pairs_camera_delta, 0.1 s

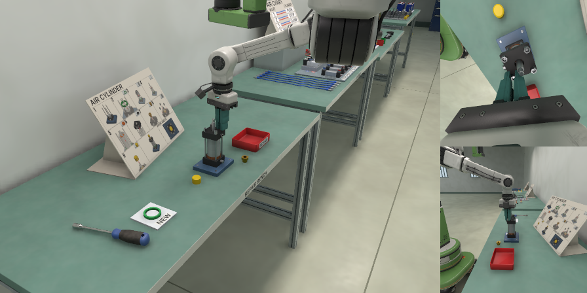R 6 -72 1312, -1 89 45, -73 -31 60, 9. Base. Camera 684, 1 -89 -45

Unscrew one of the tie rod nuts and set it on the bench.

position x=+0 y=-1 z=+0 rotation rx=+0.1 ry=-25.4 rz=-12.8 grip=-9 | base forward=+0 left=+0 turn_left=+0.0
